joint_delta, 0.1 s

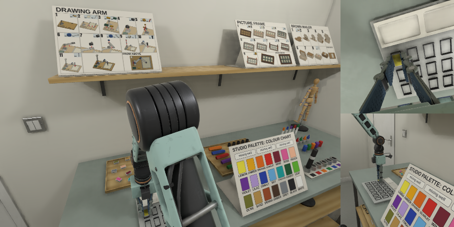R joints -17 26 -11 118 8 37 1, 450 64 36, 0 1 -100, 0 -100 -1, 18. Torso joints 343. Base. Camera 8 105 666, 87 -30 -39, -33 -95 0

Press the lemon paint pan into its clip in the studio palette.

R499498499500499502501490
